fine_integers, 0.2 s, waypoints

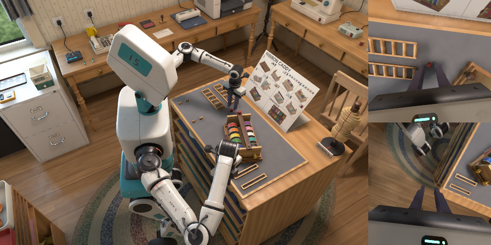R 339 -271 193, 0 0 -100, 79 61 0, 32. L 518 312 56, 0 0 -100, 60 -80 0, 34. Base. Camera 174 -797 1212, 3 66 -75, 99 -11 -6
33940,-27065,19337,-13873,-28164,37,3188,51849,31228,5625,-29759,-9921,-20,3381,0,0,0

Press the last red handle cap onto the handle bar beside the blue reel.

33951,-27054,19337,-13871,-28164,39,3188,51639,31247,3725,-29791,-9933,-145,3381,5,-16,-4
